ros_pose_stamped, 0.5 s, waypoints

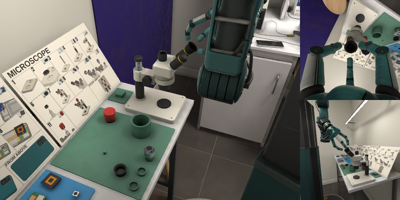R 296 -204 292, 58 21 -79, -26 96 6, 50, tips 0 -33 152, 29 17 152, -29 16 152. Base. Camera -138 462 677, 55 -55 -63, -72 -69 -1
pose: {position: {x: 0.2962, y: -0.2044, z: 0.2918}, orientation: {x: -0.115, y: 0.939, z: 0.073, w: 0.316}}
gripper: {position: 0.0501}
thumb: {thumb_x: 0.0000, thumb_y: -0.0331, thumb_z: 0.1523}
index: {index_x: 0.0294, index_y: 0.0170, index_z: 0.1522}
middle: {middle_x: -0.0285, middle_y: 0.0165, middle_z: 0.1523}
base: {forward: 0.0000, left: 0.0000, turn_left: 0.000}

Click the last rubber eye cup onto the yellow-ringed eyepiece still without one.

pose: {position: {x: 0.3394, y: -0.1771, z: 0.3234}, orientation: {x: -0.133, y: 0.971, z: 0.042, w: 0.193}}
gripper: {position: 0.0519}
thumb: {thumb_x: 0.0000, thumb_y: -0.0335, thumb_z: 0.1528}
index: {index_x: 0.0300, index_y: 0.0168, index_z: 0.1523}
middle: {middle_x: -0.0291, middle_y: 0.0168, middle_z: 0.1520}
base: {forward: 0.0002, left: 0.0000, turn_left: 0.000}
